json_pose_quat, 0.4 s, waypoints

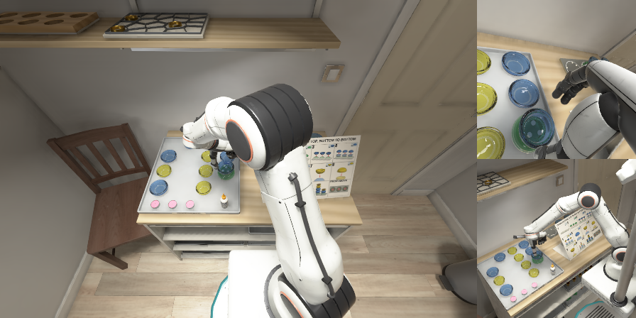R 599 218 126, 0 -1 -100, 72 -69 0, 97, tips 21 7 176, 33 125 178, 9 125 178, -14 57 94, -30 55 84. Base. Head 0 50. Camera 18 157 828, 64 0 -77, 0 -100 0
{"arm": {"position": [0.599, 0.218, 0.126], "rotation": [0.003, 0.920, 0.391, -0.003], "gripper": 0.097, "thumb": [0.021, 0.007, 0.176], "index": [0.033, 0.125, 0.178], "middle": [0.009, 0.125, 0.178], "ring": [-0.014, 0.057, 0.094], "little": [-0.030, 0.055, 0.084]}, "base": [0.000, 0.000, 0.000], "head": [-0.001, 0.881]}

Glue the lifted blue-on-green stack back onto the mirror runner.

{"arm": {"position": [0.598, 0.220, 0.065], "rotation": [0.001, 0.924, 0.383, -0.001], "middle": [0.009, 0.126, 0.178]}}
